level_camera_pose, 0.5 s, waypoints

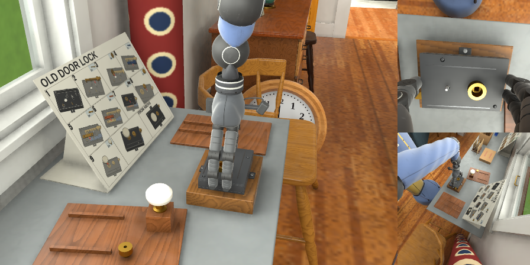R 65 511 808, 0 100 -1, -24 -1 -97, 148, tips 0 -87 177, 15 84 178, -15 84 179. Base. Camera 580, 0 47 88, 100 0 0
R516628452500600499476499403148t500500500i500500500m500500500 B500500500

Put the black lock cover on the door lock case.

R516628452500600498476499403152t500495500i500505501m500504501
